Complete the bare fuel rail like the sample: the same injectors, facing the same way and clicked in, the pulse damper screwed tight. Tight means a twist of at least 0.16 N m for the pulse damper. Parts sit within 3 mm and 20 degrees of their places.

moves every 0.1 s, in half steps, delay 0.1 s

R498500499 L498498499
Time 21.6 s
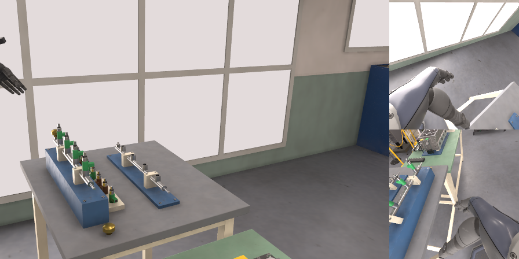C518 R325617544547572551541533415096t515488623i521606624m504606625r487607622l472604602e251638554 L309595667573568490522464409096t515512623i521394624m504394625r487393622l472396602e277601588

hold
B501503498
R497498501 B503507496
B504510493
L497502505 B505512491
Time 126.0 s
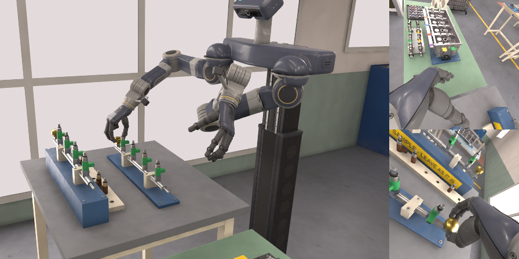C518 R421639638500600501415501448028t515524624i524567625m507568625r490541557l479541552e473567723 L505595515427568491456464582096t515512623i521394624m504394625r487393622l472396602e516601599

R502498501502590501500
R502500501500600500500r500501499e445530429
R502498501500604500500
R502498501502606501500
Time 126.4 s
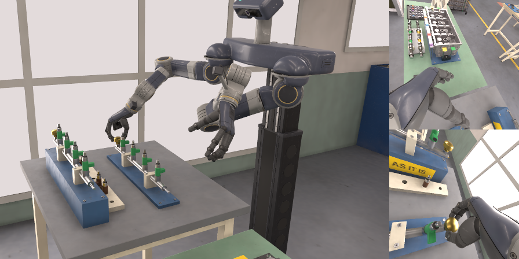C518 R421639638500600499401500515028t515524624i524567625m507568625r490542556l478542551e464574713 L505595515427568491456464582096t515512623i521394624m504394625r487393622l472396602e516601599

R503498499502608501500e455536400
R504500500503608499500e460504403
R504500500503608499500e466466410
R504500500503608499500e474446416
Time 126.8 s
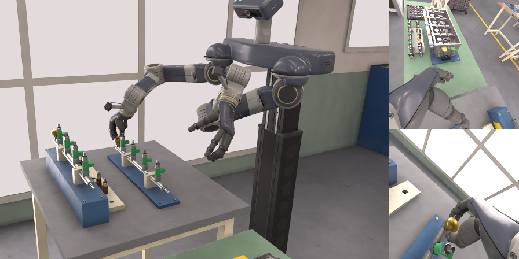C518 R421639638500600500444500583028t515524624i524567625m506567625r490543556l478542551e454579693 L505595515427568491456464582096t515512623i521394624m504394625r487393622l472396602e516601599

R504500500500606500500e482444425
R504498500500606500500e489452434 Le503500499
R504500500500606500500e496458442
R503498499500578500500e500474462
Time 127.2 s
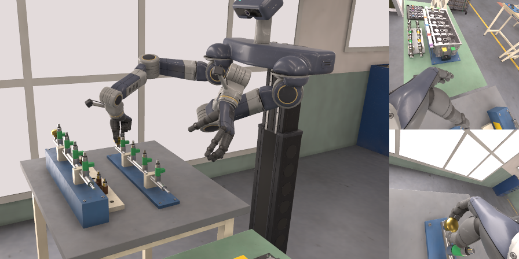C518 R421639638500600501523499597028t515524624i524567625m506567625r490543556l478542551e450567676 L505595515427568491456464582096t515512623i521394624m504394625r487393622l472396602e516601599

R503498499500534500500
hold
R503498499t504517496
hold
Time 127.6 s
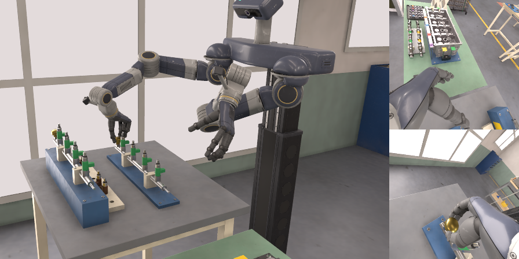C518 R421639638500600501547499588028t514524624i524567625m506568625r490543556l478542551e450564671 L505595515427568491456464582096t515512623i521394624m504394625r487393622l472396602e516601599

Rt502508499i499496499m500496499
R503498499499498502500t499500500i500501500m500501500e501488494
R503498499499490502500t499498500i500502500m500502500e501478489
R503498499500478500500t499497500i500503500m500503500
